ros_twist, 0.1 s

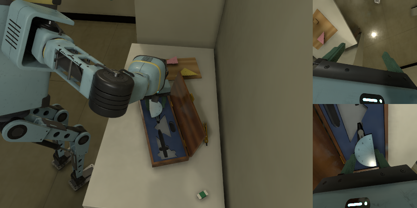R 310 -488 34, 0 -1 -100, -83 56 0, 55. L 468 -5 304, 0 0 -100, 0 100 0, 110. Base. Camera -165 -944 803, 48 45 -76, 69 -72 0

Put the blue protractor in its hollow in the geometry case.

right_twist: {linear: {x: -0.002, y: -0.005, z: 0.003}, angular: {x: 0.00, y: 0.00, z: 0.00}}
right_gripper: {position: 0.070}
left_twist: {linear: {x: 0.000, y: 0.000, z: 0.000}, angular: {x: 0.00, y: 0.00, z: 0.00}}
left_gripper: {position: 0.110}
cmd_vel: {linear: {x: 0.000, y: 0.000}, angular: {z: 0.00}}
